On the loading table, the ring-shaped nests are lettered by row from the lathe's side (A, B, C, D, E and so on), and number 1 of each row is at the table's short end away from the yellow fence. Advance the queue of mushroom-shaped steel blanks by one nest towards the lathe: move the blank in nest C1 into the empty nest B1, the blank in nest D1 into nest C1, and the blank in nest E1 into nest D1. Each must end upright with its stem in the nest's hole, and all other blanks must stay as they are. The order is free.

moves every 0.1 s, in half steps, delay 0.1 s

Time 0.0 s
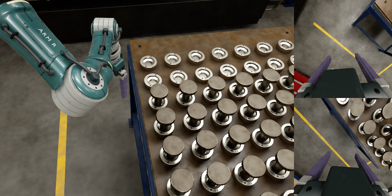C554 R475658374500600500581500442080e471589319 L386652499500600500581500442080e347586460

hold
R509508505502500498500
R522522515507500495500
R538538527511502492500
R553552537513502490500
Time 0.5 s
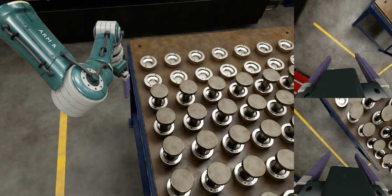C554 R479661376502600503581500442080e470590320 L386652499500600500581500442080e347586460

R564564544513502490500
R569568547515502490500
R569568547515502488500
R571568547515502488500
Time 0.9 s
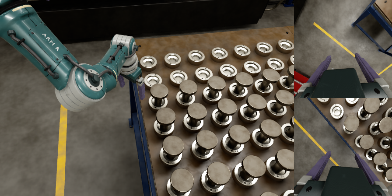C554 R492675386509599513580501440080e468598327 L386652499500600500581500442080e347586460

R568566545515502488500
R566562544515502488500
R555550537513502488500
R540536527511502489500
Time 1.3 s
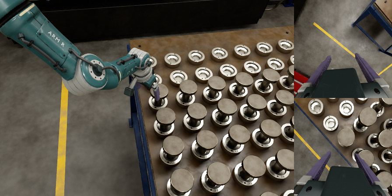C554 R508690396517596523579501439080e467604345 L386652499500600500581500442080e347586460

R524522515509500491500
R511510507
hold
hold
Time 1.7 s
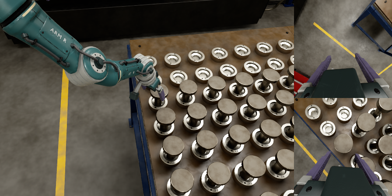C554 R511693398521594527579500439080e466605349 L386652499500600500581500442080e347586460

hold
hold
L500502500
Re501504494 L500506500e500506500
R500498500e502510488 L500512500e500512500
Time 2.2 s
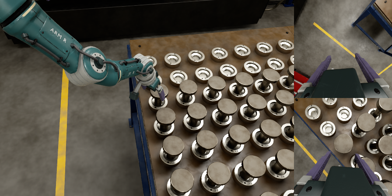C554 R511693398521594527579500439080e466605349 L386652499500600500581500442080e347587460

Re504514485 L500516500e500516500
Re504516483 L500518500e500520500
Re506520481 L500522500e500524500
Re506522481 L500526500e500528500
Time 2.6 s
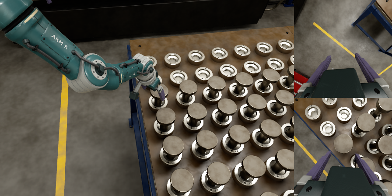C554 R511693398521594527579500439080e467609345 L386657499500600500581500442080e347591460

Re507524479 L500530500e500530500
Re507524479 L500534500e500534500
Re509526479 L500536500e500536500
Re510528481 L500538500e500538500
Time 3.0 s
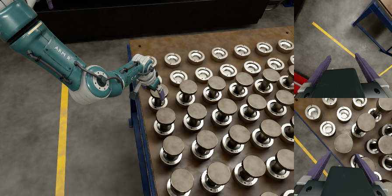C554 R511693398521594527579499439080e469614340 L386664499500600500581500442080e347599460

R500500500500500502500e510528481 L500540500e500540500
Re510528483 L500542500e500540500
Re510528485 L500544500e500542500
Re510528485 L500544500e500544500
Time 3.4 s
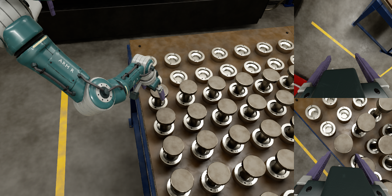C554 R511693398521594527579500439080e471620337 L386673499500600500581500442080e347607460

Re510528487 L500546500e500544500
Re510528487 L500546500e500544500
Re511528489 L500544500e500544500
Re511528489 L500544500e500544500
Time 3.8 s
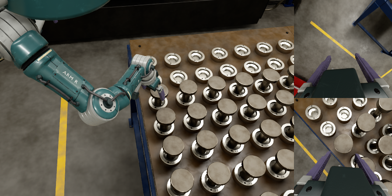C554 R511693398521594527579500439080e473626334 L386683499500600500581500442080e347617460

Re511528491 L500542500e500544500
Re511528492 L500540500e500542500
Re509526493 L500538500e498542500
Re509526495 L500534500e498540500
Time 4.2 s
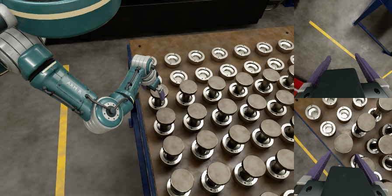C554 R511693398521594527579500439080e475632332 L386692499500600500581500442080e347626460

Re509524495 L500532500e498536500
Re508518497 L500530500e500530500
R500502500e506516497 L500526500e500524500
Re506514497 L500524500e500522500
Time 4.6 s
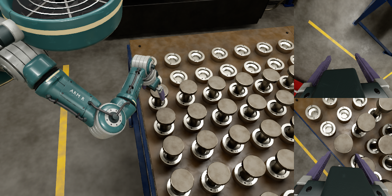C554 R511693398521594527579500439080e477637331 L386698499500600500581500442080e347633460

R500502500e504512499 L500520500e500518500
Re502510500 L500514500e500514500
L500510500e500510500
L500506500
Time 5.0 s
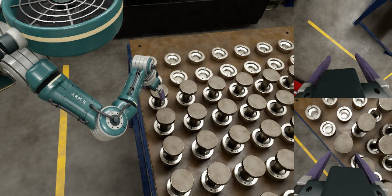C554 R511693398521594527579500439080e477638330 L386701499500600500581500442080e347636460

hold
hold
hold
R507514509
R515526520
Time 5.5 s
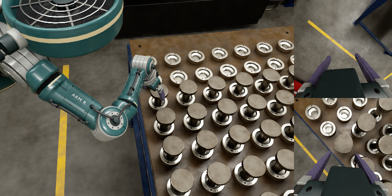C554 R512694399521594527579500439080e478640332 L386702499500600500581500442080e347636460

R520534528
R522538529
R522538529
R520532526
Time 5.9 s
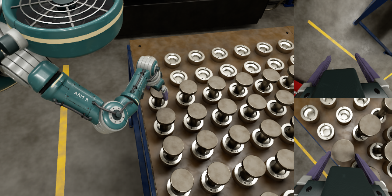C554 R515701404520594527579501439080e477643338 L386702499500600500581500442080e347636460

R514522518
R507512509
R503504504
hold
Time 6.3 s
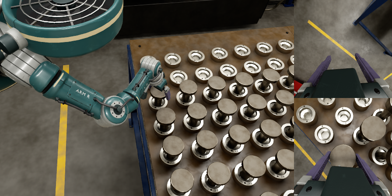C554 R518705408520594527579500439080e477645344 L386702499500600500581500442080e347636460

hold
R500500500500500500482
hold
hold
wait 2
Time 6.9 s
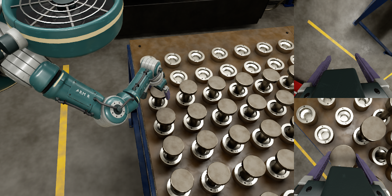C554 R518705408521594527579500439076e477645344 L386702499500600500581500442080e347636460

hold
R500494500
R500484500
R502470500
R504454501
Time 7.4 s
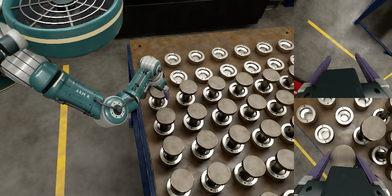C554 R518703408520594527579500439076e477644344 L386702499500600500581500442080e347636460

R504452501
R504460501
R504466501
hold
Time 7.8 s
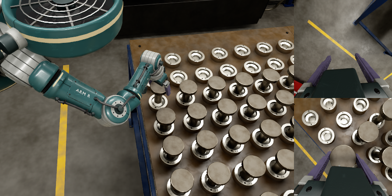C554 R518696407520594527579500439076e479642343 L386702499500600500581500442080e347636460

hold
R500494500
hold
R502492502
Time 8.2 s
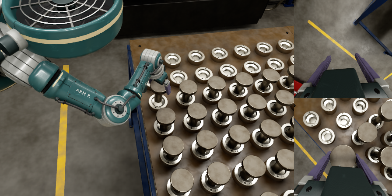C554 R518695408520594527579500439076e479642343 L386702499500600500581500442080e347636460

R501486510
R499478522
R496478547
R493482571
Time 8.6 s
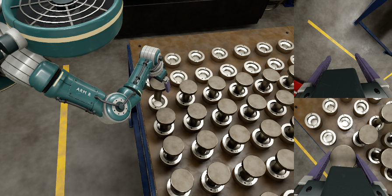C554 R517694412520594527579500439076e479642348 L386702499500600500581500442080e347636460

R486486593
R487490599
R488498590
R490502574
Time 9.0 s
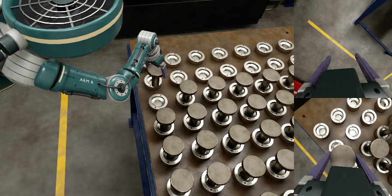C554 R514693430520594527579500439076e478642362 L386702499500600500581500442080e347636460

R494508547
R497512525
R501518508
R502520502
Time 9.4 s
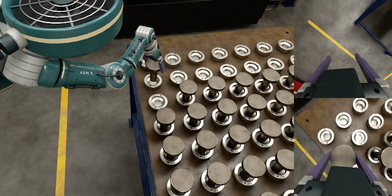C554 R513697439520594527579500439076e475641373 L386702499500600500581500442080e347636460

R502522500
R502522500
R502518502
R502512502
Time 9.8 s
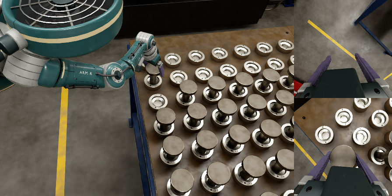C554 R513705438520594527579500439076e473642375 L386702499500600500581500442080e347636460

R502502502
hold
hold
R500492500
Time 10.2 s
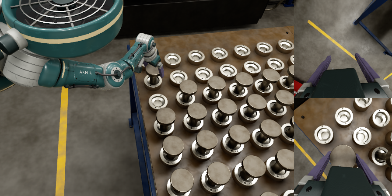C554 R513705439520594527579500439076e473642375 L386702499500600500581500442080e347636460

hold
hold
hold
R502500502500500500514
hold
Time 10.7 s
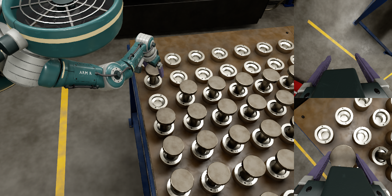C554 R513705439520594527579500439076e473642375 L386702499500600500581500442080e347636460

hold
R495496491
R485486478
R473468463
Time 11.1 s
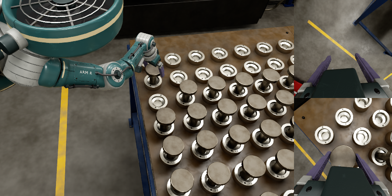C554 R513704439520594527579500439080e473642374 L386702499500600500581500442080e347636460

R463450450
R467444448
R480450452
R495468444497504504500
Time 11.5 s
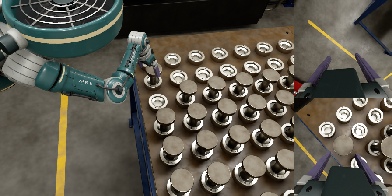C554 R506693428521594528579500439080e476645358 L386702499500600500581500442080e347636460

R507488429493508507500
R513498414489512509500
R516500403487514512500
R517502401488514514500
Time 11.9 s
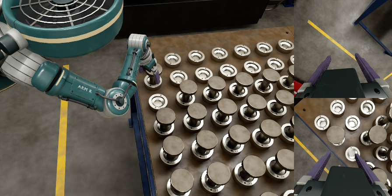C554 R508690412518596521575501434080e478643346 L386702499500600500581500442080e347636460

R519502399488516514500
R517502399488516514500
R517502399486516514500
R516504405486516514500
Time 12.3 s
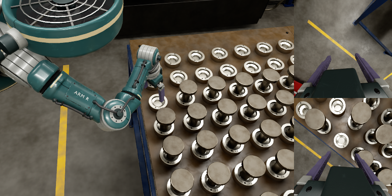C554 R511690390510599511567502426080e479638334 L386702499500600500581500442080e347636460

R515508413487514512500
R511512430489512511500
R508510451489512509500
R504506471493510507500
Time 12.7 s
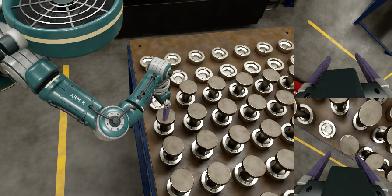C554 R514692375503600503560501420080e479635328 L386702499500600500581500442080e347636460

R502504486496504503500
hold
hold
hold
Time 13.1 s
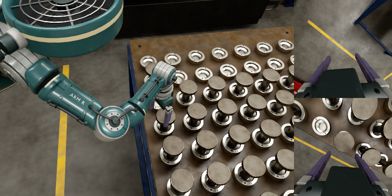C554 R515693370500600500556500417080e479634328 L386702499500600500581500442080e347636460

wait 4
R500502500
R507512505
R515524510
R522534515
